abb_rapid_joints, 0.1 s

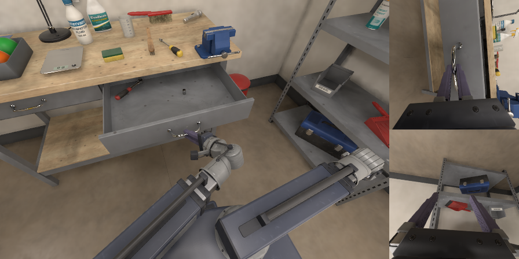R joints 84 4 8 0 -50 0, 108 -733 716, 7 -64 -77, 99 10 0, 80. L joints -64 7 17 -65 -88 -11, 430 -128 798, 83 36 -42, 46 0 89, 11. Torso joints 409. Camera 30 -26 1353, 58 -20 -79, -32 -95 0
T_ROB_R: MoveAbsJ [84.0,4.2,7.9,-0.2,-49.9,0.2], vmax, fine, tool0;
T_ROB_R: g_MoveTo 80.0;
T_ROB_L: MoveAbsJ [-64.4,7.3,17.0,-64.9,-88.1,-11.5], vmax, fine, tool0;
T_ROB_L: g_MoveTo 11.4;
Set_torso [409.2];

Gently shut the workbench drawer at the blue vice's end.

T_ROB_R: MoveAbsJ [83.9,4.1,7.8,-0.2,-49.9,0.3], vmax, fine, tool0;
T_ROB_L: MoveAbsJ [-62.1,11.7,21.5,-64.8,-86.0,-12.2], vmax, fine, tool0;
T_ROB_L: g_MoveTo 5.8;
